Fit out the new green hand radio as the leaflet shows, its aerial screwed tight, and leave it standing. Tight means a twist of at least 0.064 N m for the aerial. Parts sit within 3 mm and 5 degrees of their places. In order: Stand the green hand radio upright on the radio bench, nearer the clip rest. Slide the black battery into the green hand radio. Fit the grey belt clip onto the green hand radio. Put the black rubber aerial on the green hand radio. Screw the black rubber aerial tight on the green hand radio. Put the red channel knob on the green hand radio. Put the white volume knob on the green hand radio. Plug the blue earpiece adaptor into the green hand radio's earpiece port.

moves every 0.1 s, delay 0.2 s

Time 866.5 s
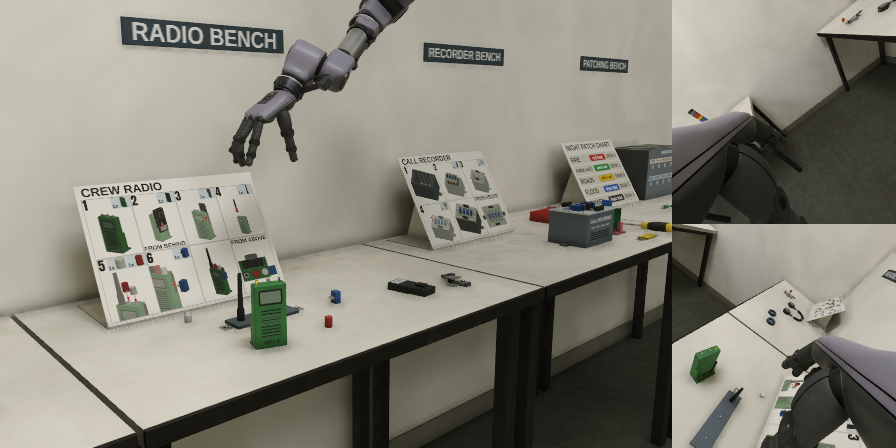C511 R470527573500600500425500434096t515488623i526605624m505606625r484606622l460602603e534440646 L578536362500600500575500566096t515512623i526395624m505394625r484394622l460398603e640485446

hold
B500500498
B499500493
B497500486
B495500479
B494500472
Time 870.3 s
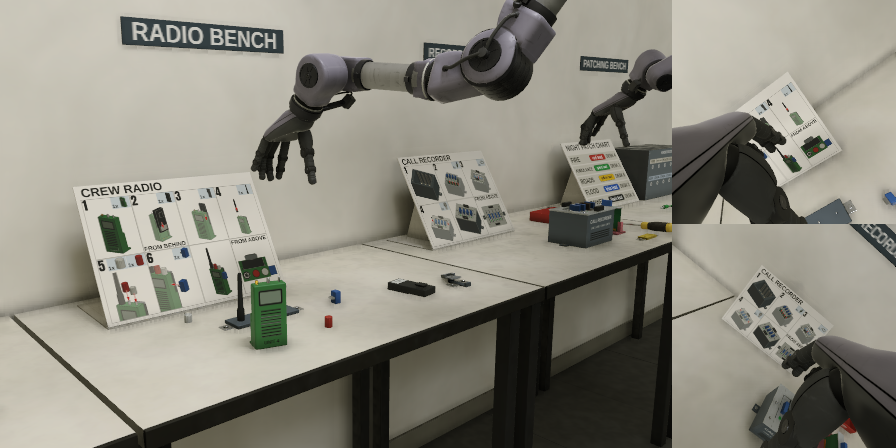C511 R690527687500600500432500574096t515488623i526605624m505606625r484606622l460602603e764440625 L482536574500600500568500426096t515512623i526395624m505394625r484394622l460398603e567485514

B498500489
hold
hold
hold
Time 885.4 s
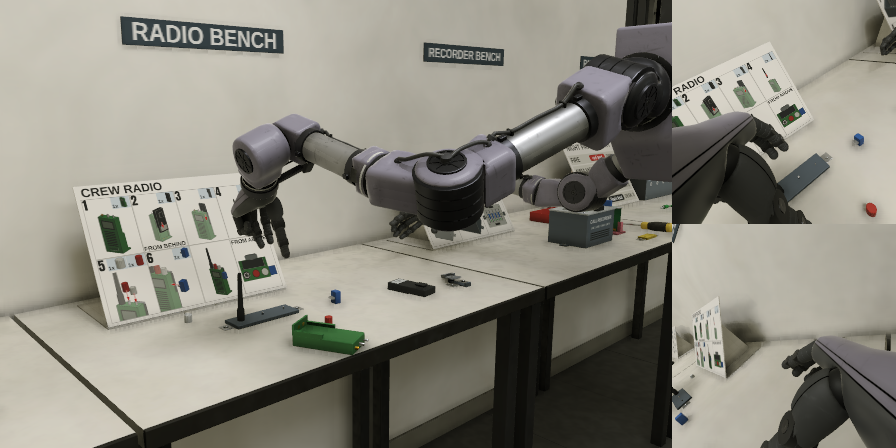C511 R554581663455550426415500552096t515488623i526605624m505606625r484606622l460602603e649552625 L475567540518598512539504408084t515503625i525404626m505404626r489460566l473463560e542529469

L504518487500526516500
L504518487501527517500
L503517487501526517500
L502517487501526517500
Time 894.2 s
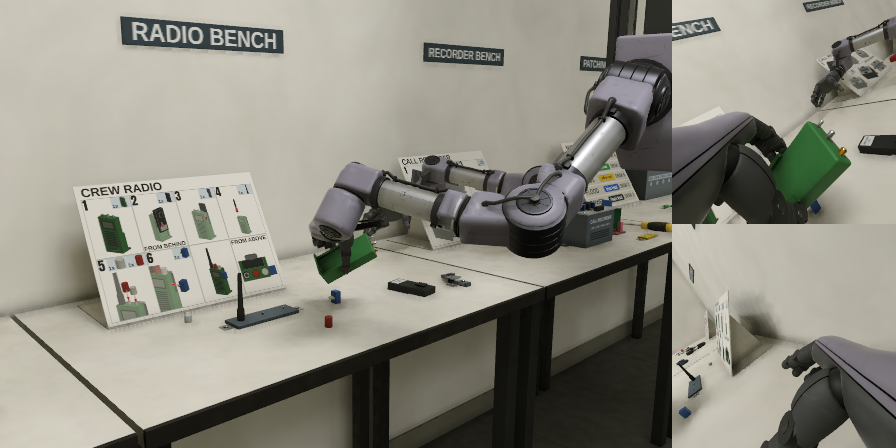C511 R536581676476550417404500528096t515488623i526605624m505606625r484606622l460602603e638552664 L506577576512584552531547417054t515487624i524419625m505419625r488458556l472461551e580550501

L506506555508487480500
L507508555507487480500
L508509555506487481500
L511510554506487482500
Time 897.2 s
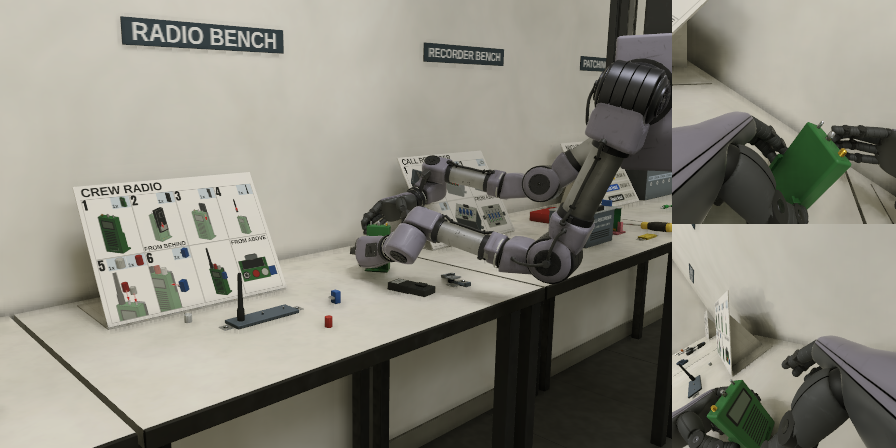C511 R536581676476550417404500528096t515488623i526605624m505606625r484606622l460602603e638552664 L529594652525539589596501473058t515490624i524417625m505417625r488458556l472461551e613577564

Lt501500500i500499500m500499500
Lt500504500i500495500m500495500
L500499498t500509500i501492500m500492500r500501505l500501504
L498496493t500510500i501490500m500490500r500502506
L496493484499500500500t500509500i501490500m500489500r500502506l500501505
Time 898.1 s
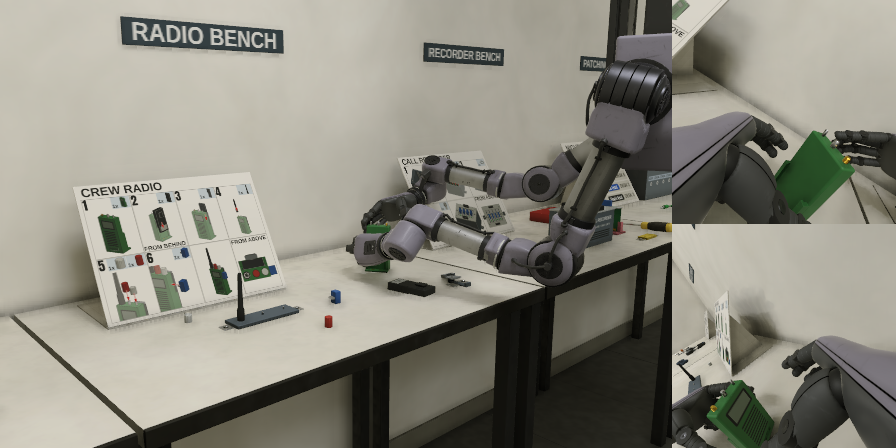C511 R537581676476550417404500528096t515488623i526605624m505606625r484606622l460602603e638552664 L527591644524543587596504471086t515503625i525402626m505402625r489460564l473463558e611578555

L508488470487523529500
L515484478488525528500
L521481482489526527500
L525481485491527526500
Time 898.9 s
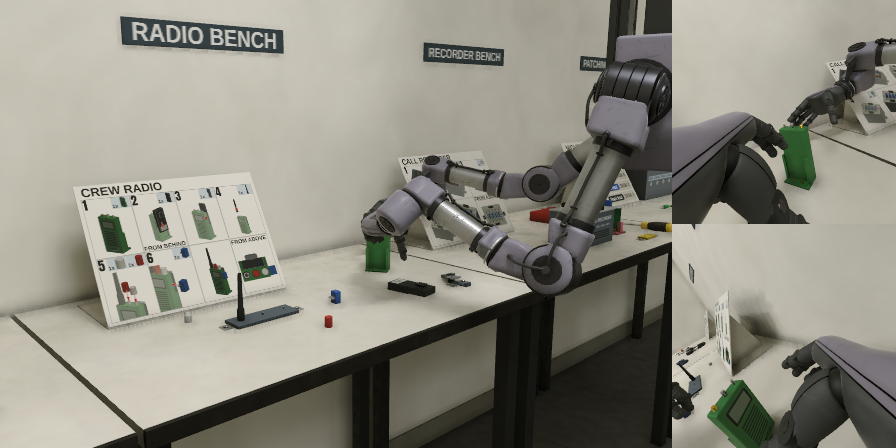C511 R536581676476550417404500528096t515488623i526605624m505606625r484606622l460602603e638552664 L539581622520583551537542417086t515503625i525403626m505403625r489460566l473463559e602576536

L526498482491528525500
L523502480490528526500
L517507478490527525500
L514511475490527525500
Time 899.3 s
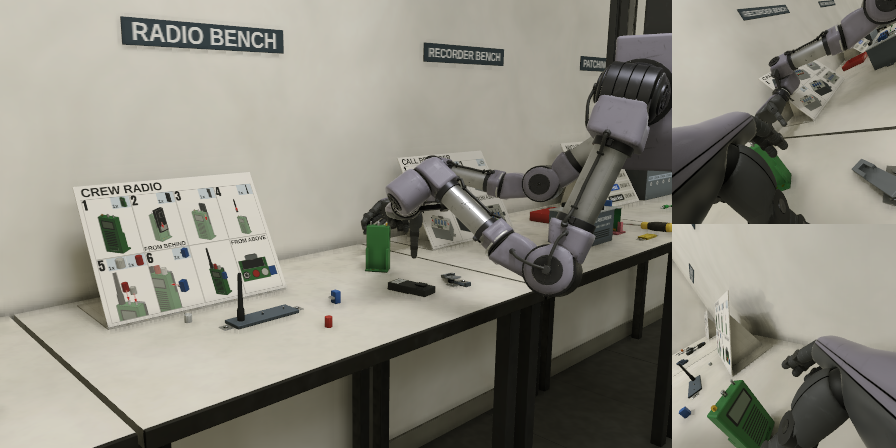C511 R537581676476550417404500528096t515488623i526605624m505606625r484606622l460602603e638552664 L550579614504593536487536407086t515503625i525403626m505403625r489460566l473463559e603576534

L509514475490524522500
L505516477490521519500
L502513483493515514500
L501510488495510509500
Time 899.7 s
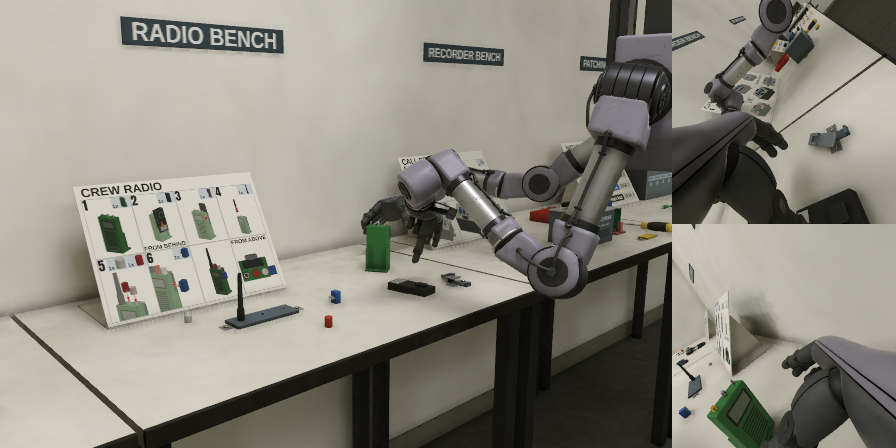C511 R536581676476550417404500528096t515488623i526605624m505606625r484606622l460602603e638552664 L554584604482595525447512416086t515503625i525403626m505403625r489460566l473463559e605577533

L500505493497505504500
hold
hold
L500500500
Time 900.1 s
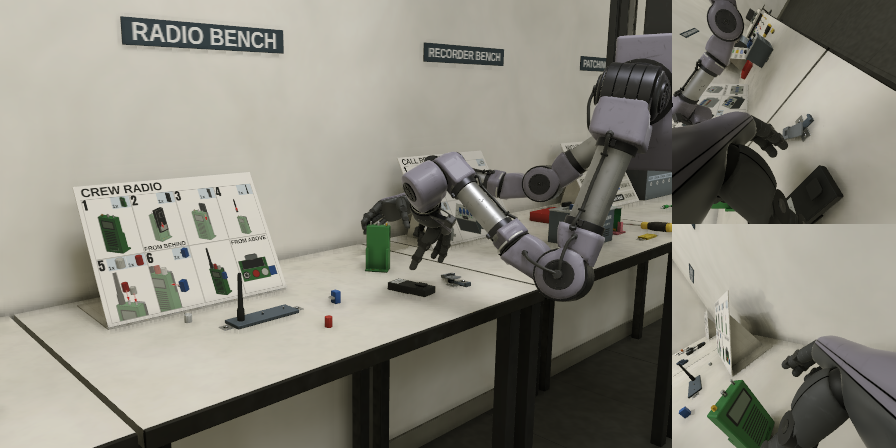C511 R537581676476550417404500528096t515488623i526605624m505606625r484606622l460602603e638552664 L554587600474594522436500424086t515503625i525403626m505403625r489460566l473463559e607578532

hold
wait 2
L501501500
hold
hold
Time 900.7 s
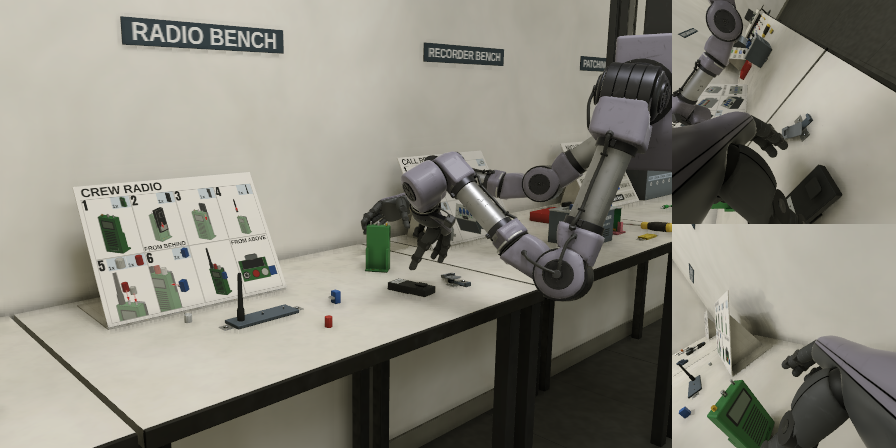C511 R536581676476550417404500528096t515488623i526605624m505606625r484606622l460602603e638552664 L554587600474594522436500423086t515503625i525403626m505403625r489460566l473463559e607578532

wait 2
Rr500499500
Rr502480500l502492504
Rr504448487l508464505
Rr505439457l512440485
Rr502461448l510449457
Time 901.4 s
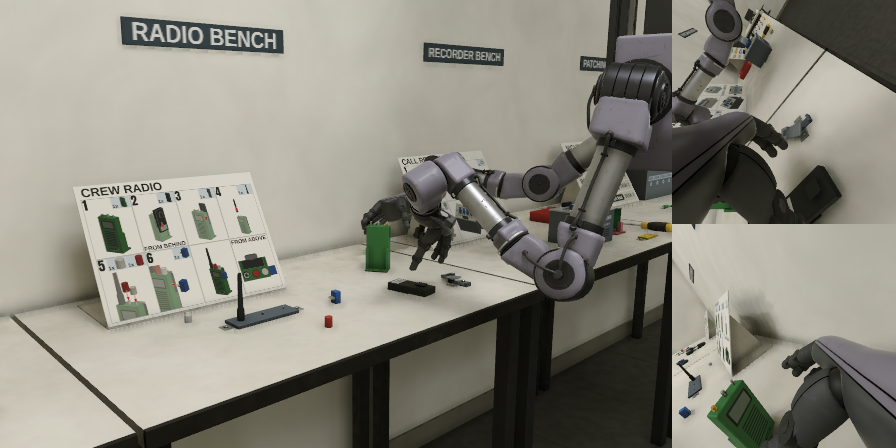C511 R536581676476550417404500528096t515488623i526605624m505606625r485592622l462596606e638552664 L554587600474594522436500423086t515503625i525403626m505403625r489460566l473463559e607578532

Rr500487464l504475456
Rr500499485
Rr500500495l500501491
R500501499t500501501i500499501m500498500l500501496
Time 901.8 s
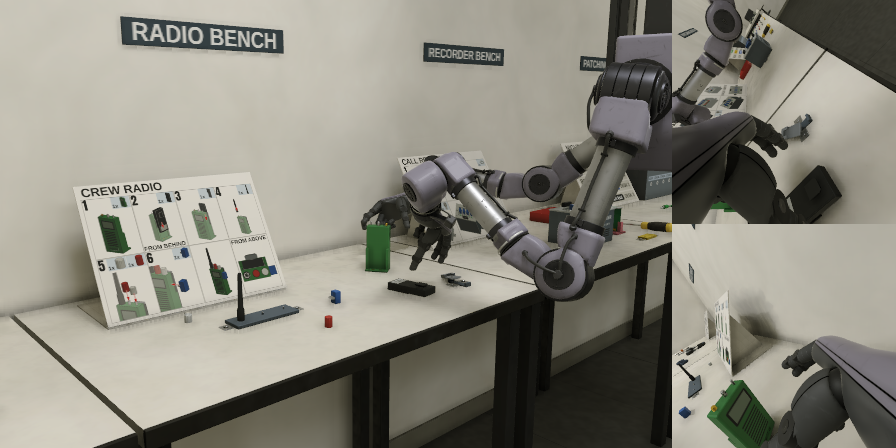C511 R536581676476550417404500528096t515488623i526605624m505606625r489540570l473537566e638552664 L554587600474594522436500423086t515503625i525403626m505403625r489460566l473463559e607578532

R498504495t500505501i500495501m500495500
R496509489m500495500
R494515480t500506501i500497500m500495500
R493519475t500505501i500501499m500495500
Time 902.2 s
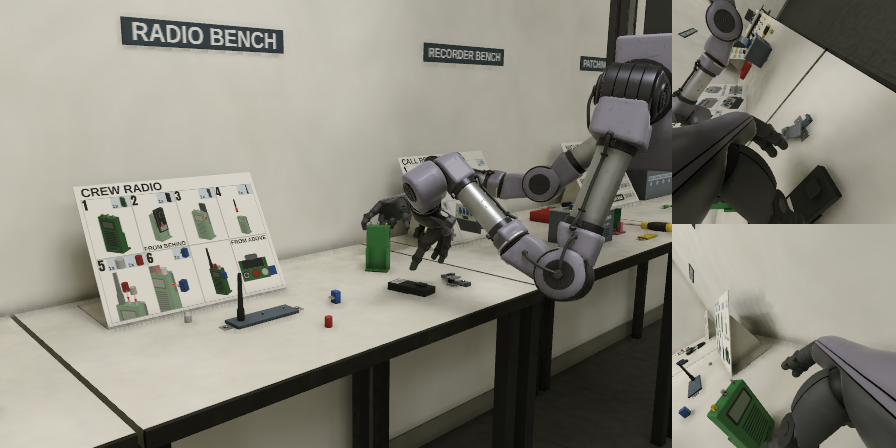C511 R536582675476550417404500528095t515491624i525600626m505603625r489540567l473538560e638552663 L554587600474594522436500423086t515503625i525403626m505403625r489460566l473463559e607578532

R492521472i500503498
R492521472
R492518476
R493514479i501505498
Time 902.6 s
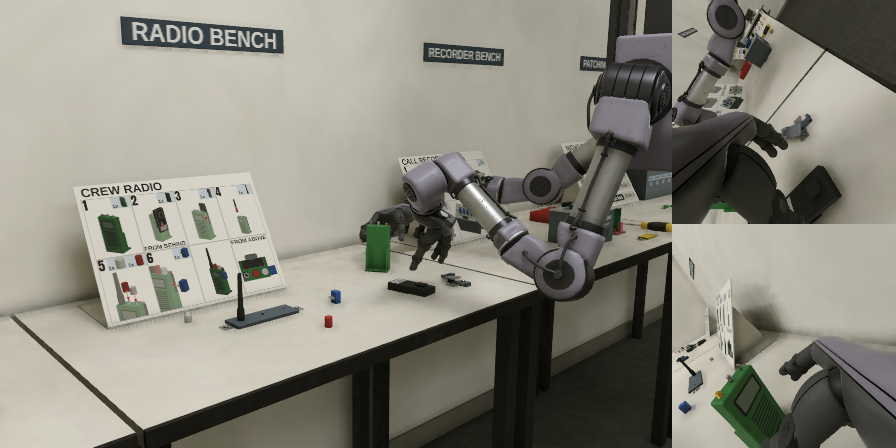C511 R533590665476550417404500528085t515496625i525595627m505597625r489540567l473538560e636554656 L554587599474594522436500423086t515503625i525403626m505403625r489460566l473463559e607578533

R495510484501499500500t500505501m500497500r500500499l500500499
R497507487t500499500i501508498m500499500
R498504493t500499499i500504498
Rm500501500
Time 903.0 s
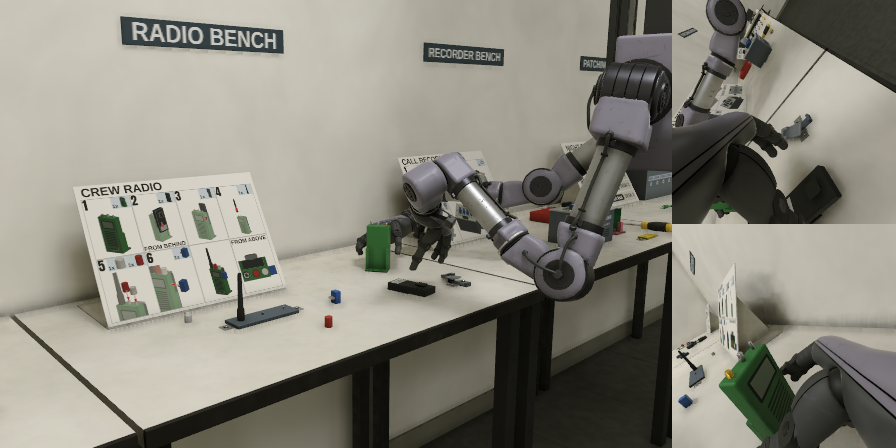C511 R531595657477550417404500527082t515499625i525596627m505596625r489540566l473538559e635553653 L554587600474594522436500423086t515503625i525403626m505403625r489460566l473463559e607578533

Ri500498499m500501500
Ri500498500
Rt500502500i500499500m500498500
Rt500506500i500496500m500495500
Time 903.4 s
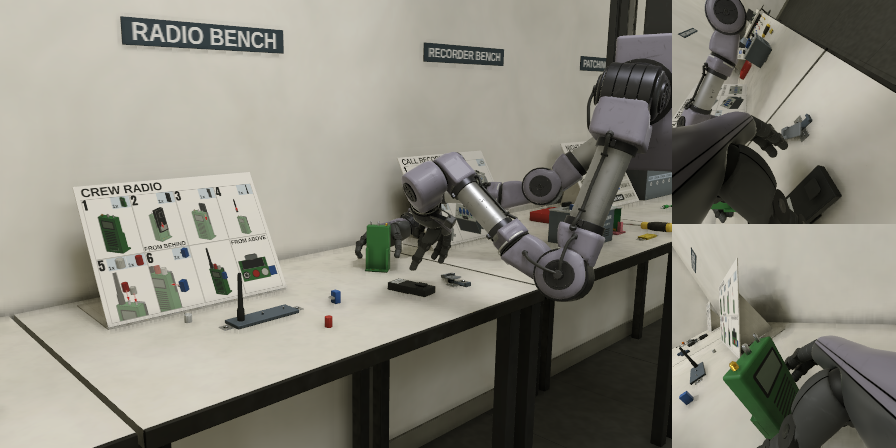C511 R530596655477550417404500527085t515497624i525598625m505596625r489540566l473538559e634553653 L554587600474594522436500423086t515503625i525403626m505403625r489460566l473463559e607578532

Rt500506500i500495500m500495500
Rt500506500i500495500m500495500
Rt500506500i500495500m500495500
Rt500506500i500495500m500495500
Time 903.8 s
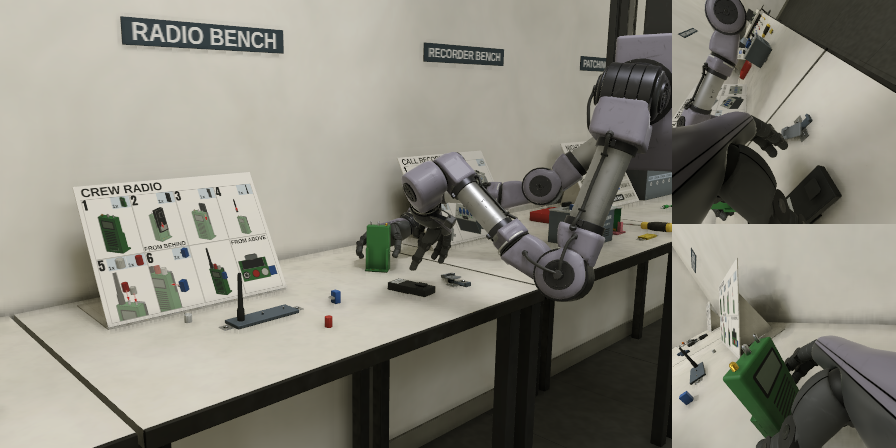C511 R530596655477550417404500527073t515503624i525593625m505591625r489540566l473538559e634553653 L554587600474594522436500423086t515503625i525403626m505403625r489460566l473463559e607578532

Rt500505500i500495500m500495500
Rt500505500i500495500m500495500
Rt500505500i500495500m500495500
Rt499500500i500495500m500495500
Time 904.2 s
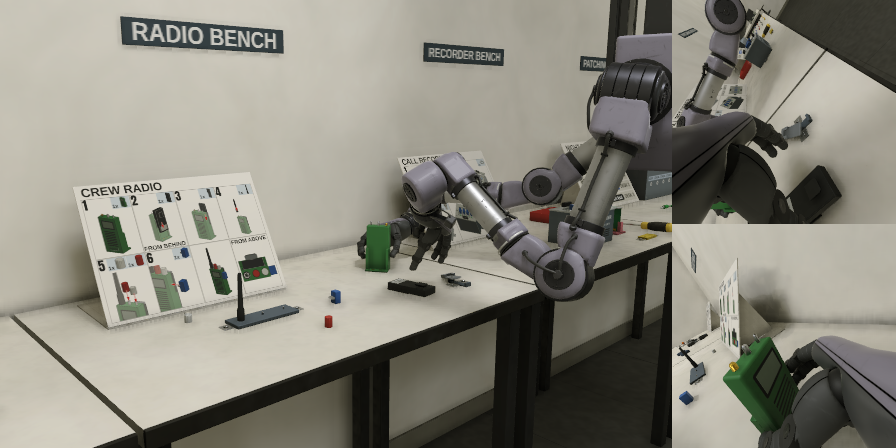C511 R530596655477550417404500527061t515510624i524586625m505584625r489540566l473538559e634553653 L554587600474594522436500423086t515503625i525403626m505403625r489460566l473463559e607578532

Rt500499500i500495500m500500499
Rt500501500i500499500m500499500
Rt501515499i500496500m500495499r500500499l500500499
Rt502528496i499490499m500488498r500500497l500500497
Rt502535492i499484498m500484496
Rt502533493r500500497l500500498
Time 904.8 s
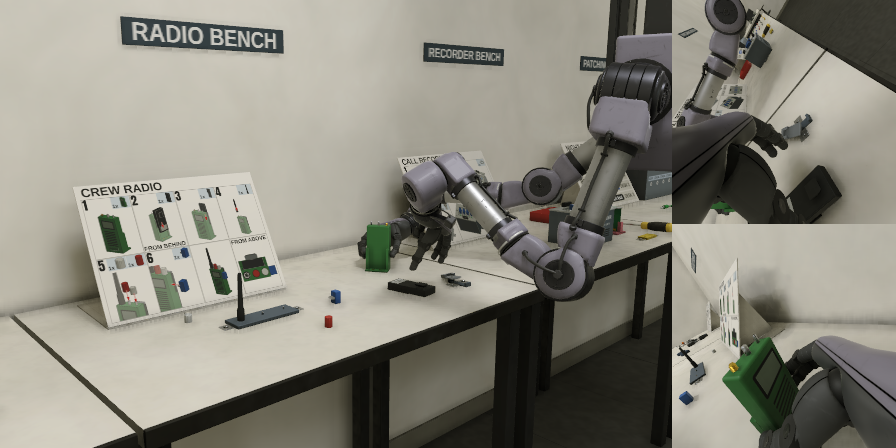C511 R530596655477550417404500527056t515512624i524582626m505582625r489540565l473538558e634553653 L554587600474594522436500423086t515503625i525403626m505403625r489460566l473463559e607578532

Rt503533492i499482497m500481495r500500497l500500498
Rt503533492l500500498 L500501500t500499500i500501500m500502500
Rm500482496r500500497l500500498 L500509499t500496500i500504500m500505500
L500518499500501500500t500496500i500504500m500505500
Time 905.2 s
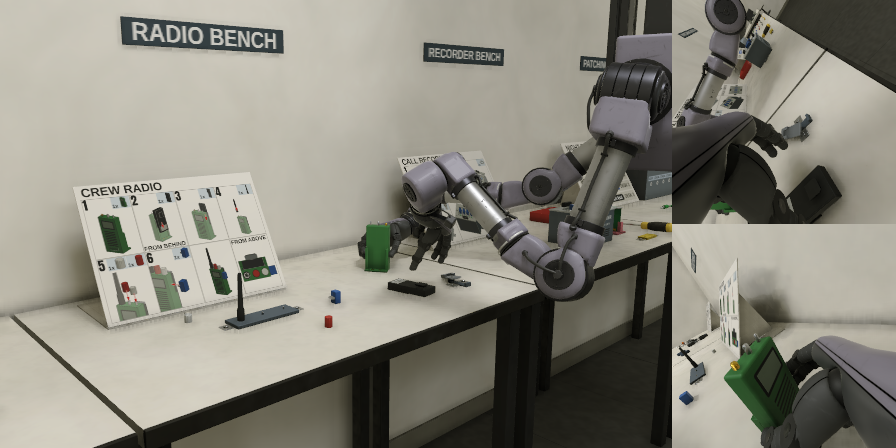C511 R530596655477550417404500527054t515513624i524582625m505582625r489540561l473538555e634553653 L554587600474594522436500423086t515503625i525403626m505403625r489460566l473463559e607578532

Rt503534492i499483498r500501497l500501498 L501528499t500496500i500504500m500504500
L500532500500501501500i500501500
L500529500t500488501i500506501m500506500r500499499l500500499
Rr500501499l500501499 L499521500t500498500i500502500m500501500r500500501l500500501
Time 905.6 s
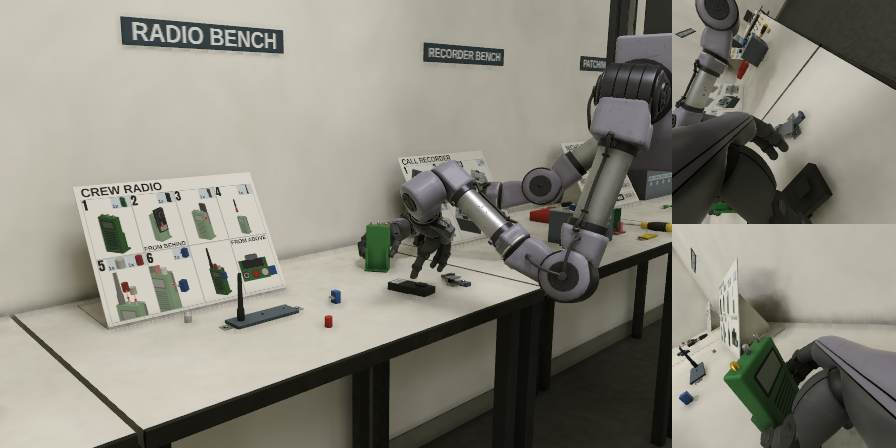C511 R530596655477550417404500527054t515513624i524582625m505582625r488541558l473538553e634553653 L554596599474594522435500424076t515499625i525408626m505409625r489460566l473463559e611579533

L499511500t500494500i500503500m500504500r500499500l500499500
L500504500t500504499i500499499m500498500r500500501l500500501
Rr500501499l500501499 L500502500m500498500
Li500498500
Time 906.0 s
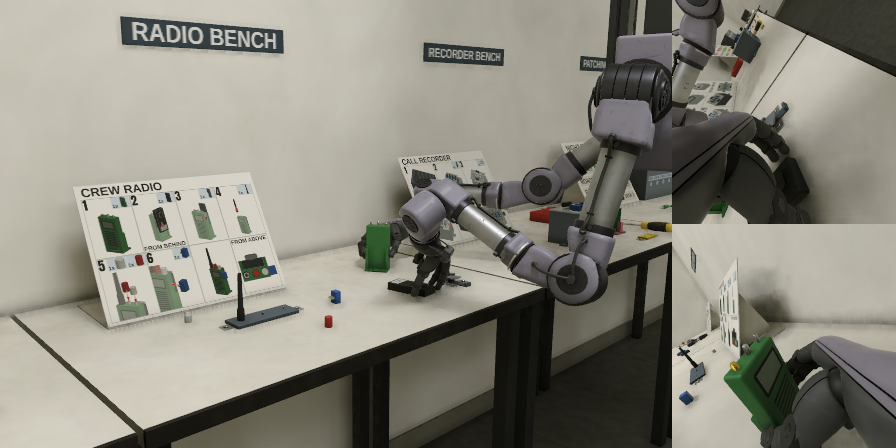C511 R530596655477550417404500527054t515513624i524582625m505582625r488542556l472539552e634553653 L554603599474594523435500424066t515492625i524411626m505413625r489460566l473462559e613580533

Lt500499500i500502500m500502500
Lt500495500i499506500m500505500
Li499505500m500505500
L500501500499500500500t500495500i499506500m500505500
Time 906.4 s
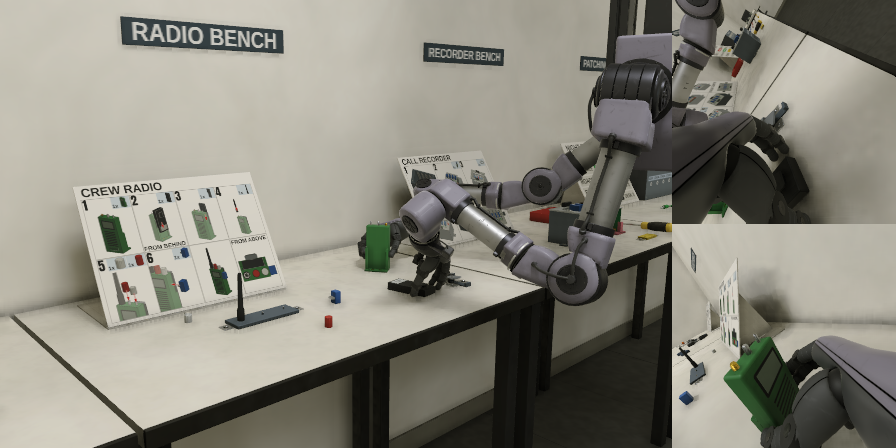C511 R530596655477550417404500527054t515513624i524582625m505582625r488543556l472540551e634553653 L554603599474594523435500424069t515495624i524411625m505412625r489460566l473463560e613580533

Lt500495500i499506500m500505500
Lm500505500
Lt500496500i499506500m500505500
Lt500496500m500505500
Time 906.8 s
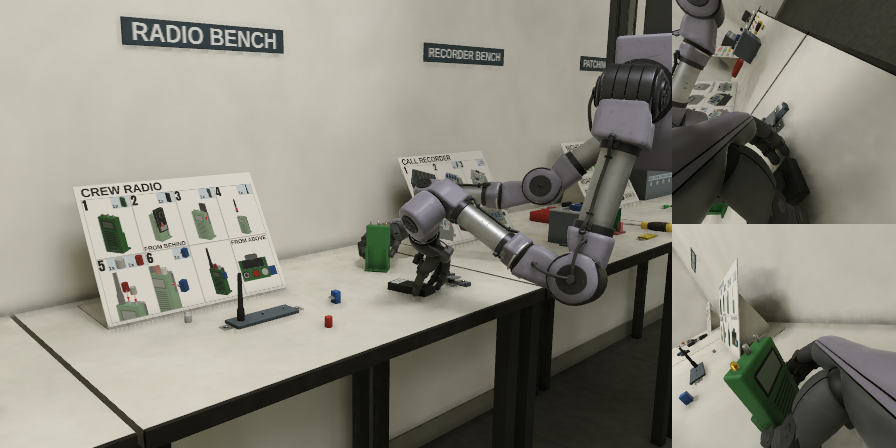C511 R530596655477550417404500527054t515513624i524582625m505582625r488543555l472540551e634553653 L554603600474594523435500424057t515488624i524415625m505418625r489460566l473463560e613580533

Lt500496500i499506500m500505500
Lt500496500m500505500
Lt500496500i500505500m500505500
Lt500501500i500505500m500500499
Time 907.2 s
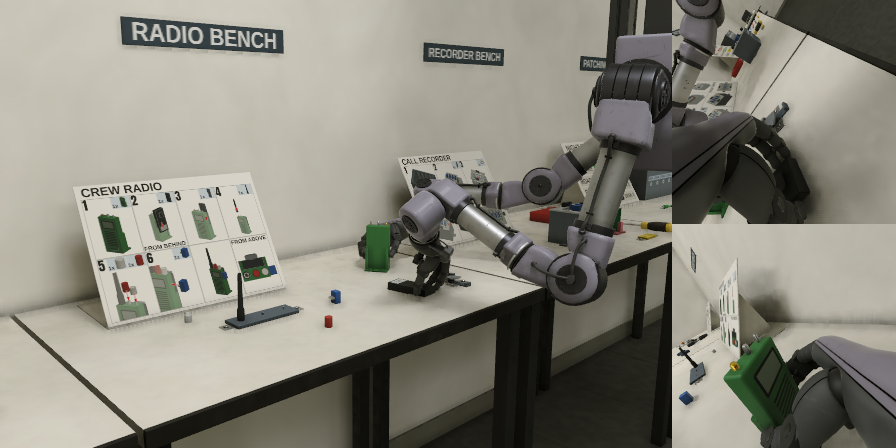C511 R530596655477550417404500527054t515513624i524582625m505582625r488543555l472540551e634553653 L554603600474594523435500424048t515484624i524419625m505424625r489460566l473463560e613580533

Lm500499500
Li500505500
hold
Li500504500
Li500504500
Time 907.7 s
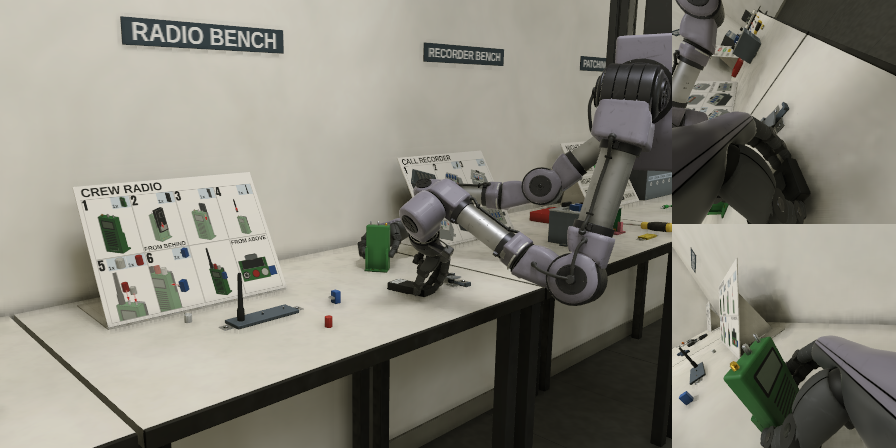C511 R530596655477550417404500527054t515513624i524582625m505582625r488543555l472540551e634553653 L554603600474594523435500424046t515485624i523424625m505424626r489460566l473463560e613580533

Li500505500
hold
Lt500498500i500501500m500501500
Lt501486498i500505499m500507498r500500498l500500498
Lt502474494i499511497m500512496r500500497
Lt503467491i499517496m500516495r500500497l500500497
Lr500500497
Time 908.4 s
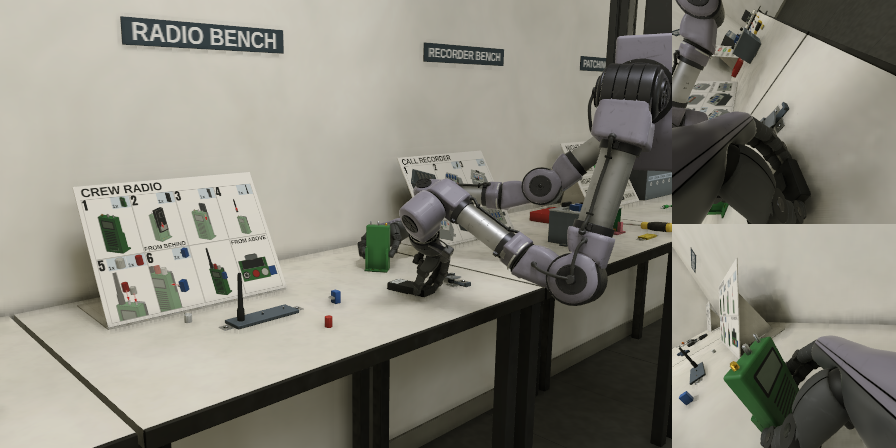C511 R530596655477550417404500527054t515513624i524582625m505582625r488543555l472540551e634553653 L554603600474594523435500424042t515482624i523426625m505426625r489460565l473463559e613580533

Li499518496m500517495r500500497l500500498
Rt504534492 Lt503468491r500500497l500500498
Lr500500497l500500498
hold
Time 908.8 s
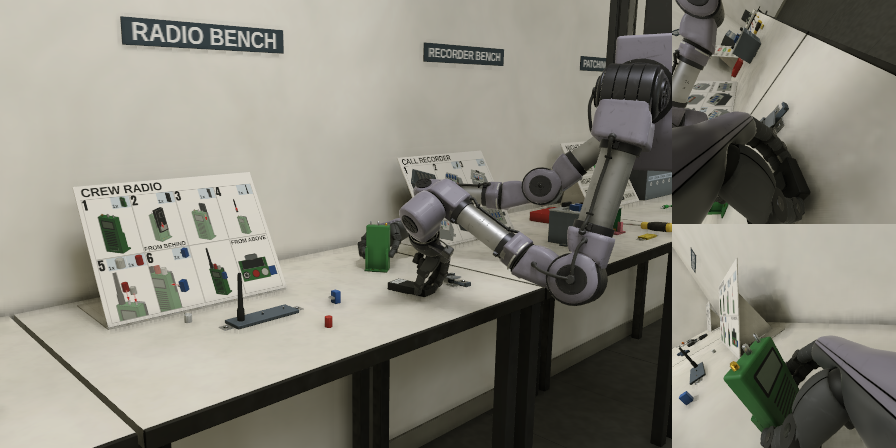C511 R530596655477550417404500527054t515513624i524582625m505582625r488543555l472540551e634553653 L554603600474594523435500424040t515482624i523427625m505426625r489460561l473463556e613580533

L500500499r500499497l500499498
L500492499
L498482500500499499500t503471492i499515497m500514496l500499498
L490470505501494496500t502477495i499512498m500511497r500499499l500499498
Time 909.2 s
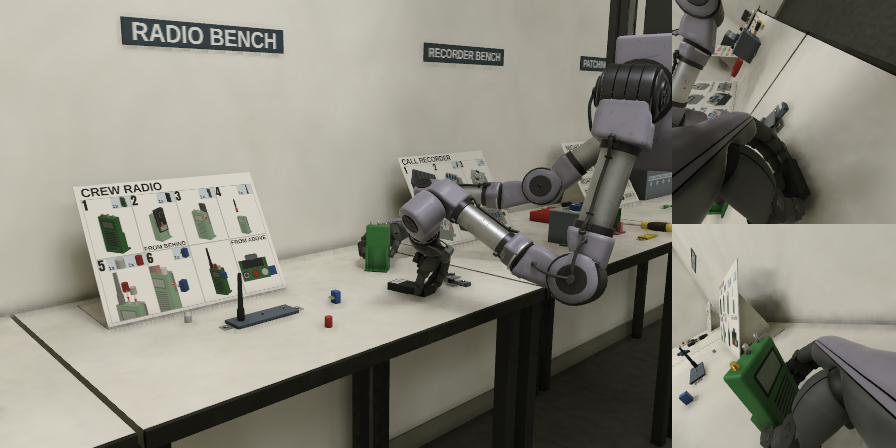C511 R530596655477550417404500527054t515513624i524582625m505582625r488543555l472540551e634553653 L554602600474594522435500424040t515482624i523427625m505427625r488459557l473462553e613580533

L481463510502487490500
L472465516503479483500t502474493i499514497m500513495r500498499l500499499
L467471520504472478500t503470492i499516496m500515495l500499499
L469476521506470475500t503467490i499517496m500516494
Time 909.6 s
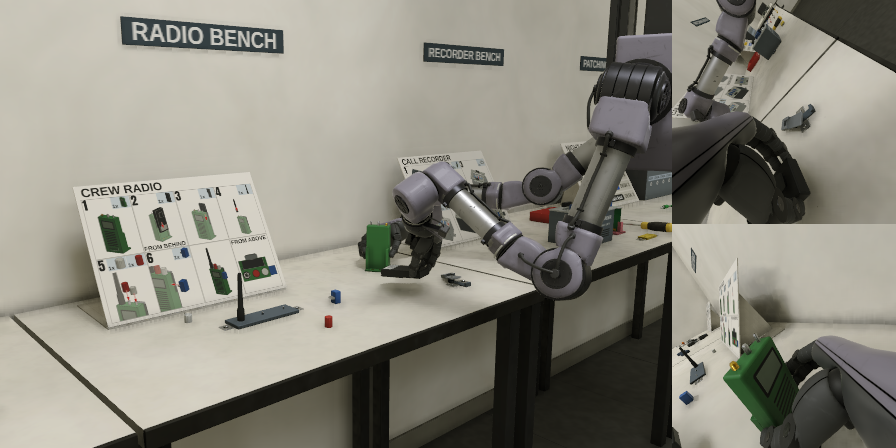C511 R530596655477550417404500527054t515513624i524582625m505582625r488543555l472540551e634553653 L547589603483596521449509414041t515482624i523427625m505426625r488458556l472461551e602576534

L474477521507470474500
L478479521507471473500
L481480523507472473500
L484482523508472472500
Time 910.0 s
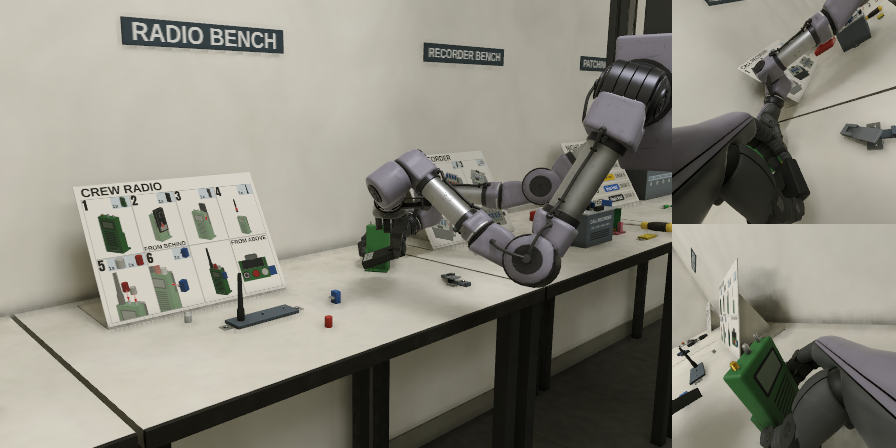C511 R530596655477550417404500527054t515513624i524582625m505582625r488543555l472540551e634553653 L537579612510596527496527404040t514482624i523427625m505427625r488457556l472460551e592571538

L486484523509473472500
L488486522509473471500
L489487522510474470500
L490490521510474470500
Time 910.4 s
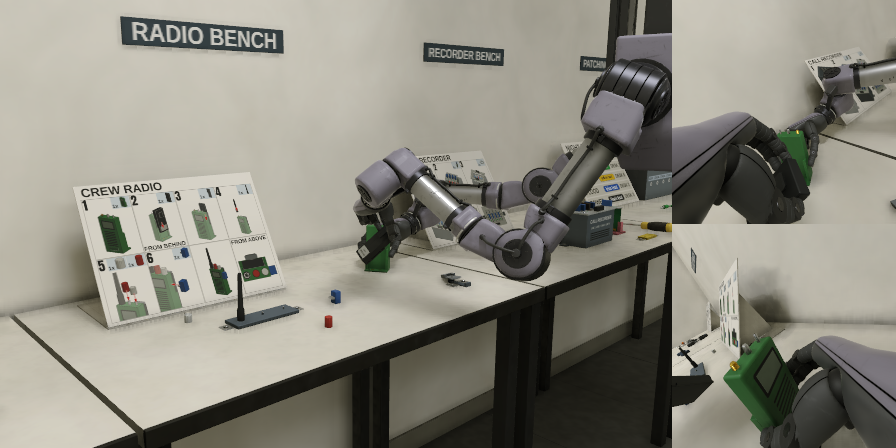C511 R530596655477550417404500527054t515513624i524582625m505582625r488543555l472540551e634553653 L532572622534582545544529415040t514482624i523427625m505426625r488457556l472460551e590570541

L490492520510474470500
L490494518510474471500
L490496517511474471500
L490497514511474473500
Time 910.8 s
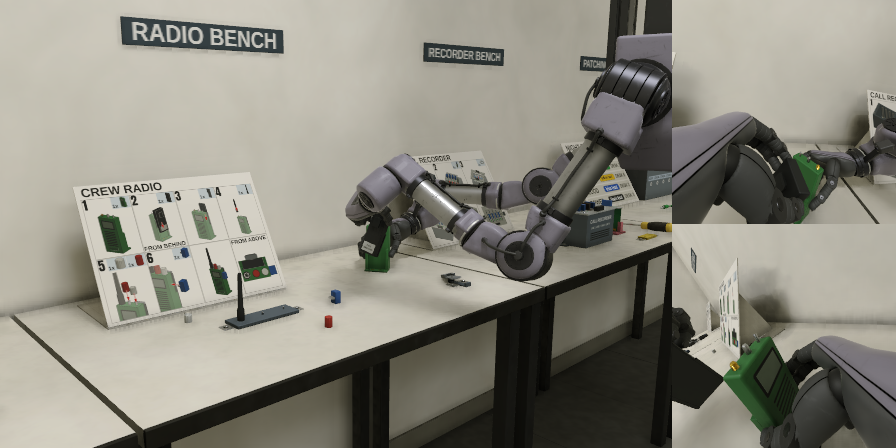C511 R530596655477550417404500527054t515513624i524582625m505582625r488543555l472540551e634553653 L528567631543557570580512441040t514482624i523427625m505426625r488457556l472460551e593572546

L491499512510476476500
L495502517507482483500
L501506524504489490500
L505507525502495497500
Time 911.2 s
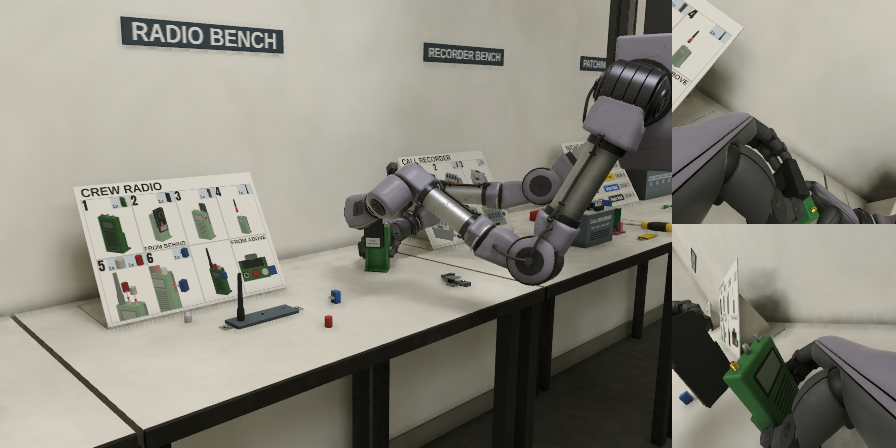C511 R530596655477550417404500527054t515513624i524582625m505582625r488543555l472540551e634553653 L524566638533533588594488469040t514482624i523427625m505426625r488457556l472460551e601575553

L505507520
L503503511t505468491
L501501504
hold
